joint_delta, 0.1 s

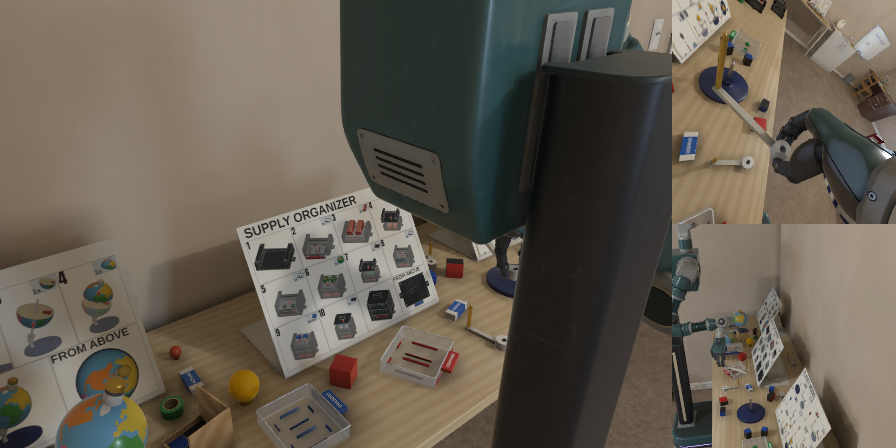R joints -31 13 13 128 -19 -105 96, 208 -371 186, 0 0 -100, -28 -96 0, 24, tips 14 28 124, 24 67 125, 6 67 125, -10 43 56, -22 42 51. Torso joints 905. Base. Camera -287 412 709, 72 -53 -44, -60 -80 -2

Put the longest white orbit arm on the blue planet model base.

R545531539441535512487485t501518495i498491497m501491497r500500500l501499501 B500500500
